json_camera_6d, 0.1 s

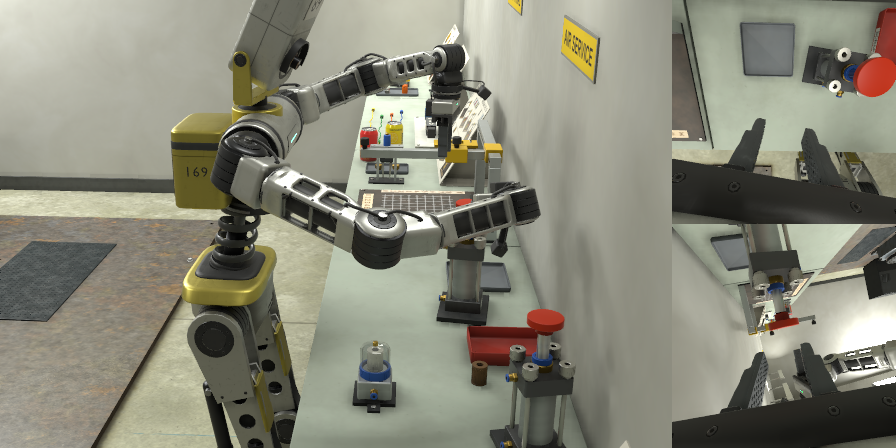R 307 -39 1761, -13 -3 99, -99 5 -12, 38. L 251 -173 1989, 0 94 34, -28 33 -90, 42. Base. Camera 865, 0 -94 -34
{"right": {"position": [0.307, -0.039, 1.761], "rotation": [0.042, 0.999, 0.033, -0.991, 0.045, -0.125], "gripper": 0.038}, "left": {"position": [0.251, -0.173, 1.989], "rotation": [0.960, 0.091, -0.265, -0.280, 0.327, -0.902], "gripper": 0.042}, "base": [0.000, 0.000, 0.000]}

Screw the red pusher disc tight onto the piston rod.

{"done": true}
